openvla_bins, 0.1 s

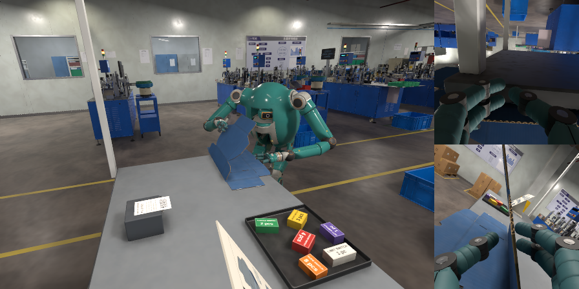R 62 -81 1332, 21 32 -92, -79 -51 -36, 19, tips 0 -18 144, 12 18 146, -12 19 147. L 210 95 1342, -98 11 -19, 21 32 -92, 4, tips 0 11 145, 12 -10 146, -12 -10 147. Base. Camera 1304, -3 -94 -33

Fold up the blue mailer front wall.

123 125 126 130 131 120 61 128 130 128 128 126 128 128 126 128 128 128 128 128 128 128 8 128 128 128 128 128 128 128 128 128 128 128 128
